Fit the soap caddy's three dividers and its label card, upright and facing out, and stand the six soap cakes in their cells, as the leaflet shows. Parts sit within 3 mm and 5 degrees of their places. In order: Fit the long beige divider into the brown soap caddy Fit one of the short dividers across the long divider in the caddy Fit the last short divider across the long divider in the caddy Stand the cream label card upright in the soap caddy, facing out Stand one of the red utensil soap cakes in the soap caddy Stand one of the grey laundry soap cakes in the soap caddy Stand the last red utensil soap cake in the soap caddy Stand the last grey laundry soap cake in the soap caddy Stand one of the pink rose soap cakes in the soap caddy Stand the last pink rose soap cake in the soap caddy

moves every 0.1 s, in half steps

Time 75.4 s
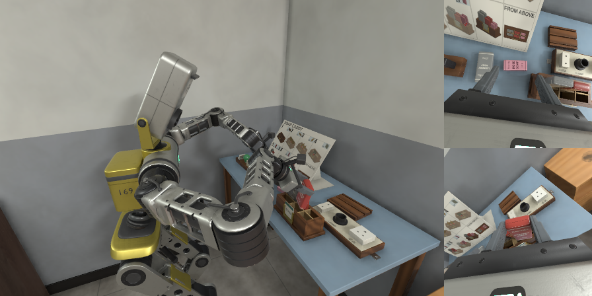C521 R567596403580556523508528404049e505563321 L558614466560577521531502405076e489562516

R477486589471466461500e538486555
R486518566481476473500
R497544540488486486500
R503560516 L500500500
R506556504
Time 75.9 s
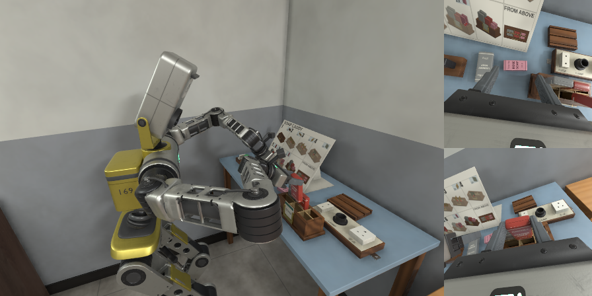C521 R564602419585543531531508405049e513565331 L558614466560577521531502405076e489562516

R504542500
R502522500
R500508500
R500502500
hold
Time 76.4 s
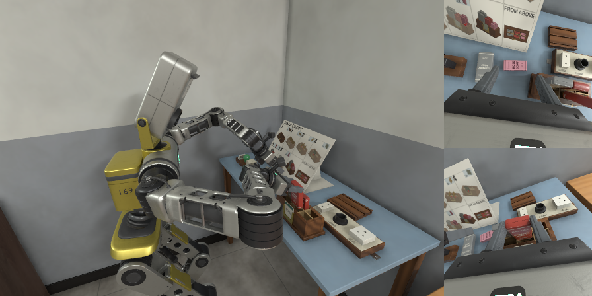C521 R565608419585543531531508405049e514569332 L558614466560577521531502405076e489562516

R500500500500500498500
hold
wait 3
R500498500
R502498500
hold
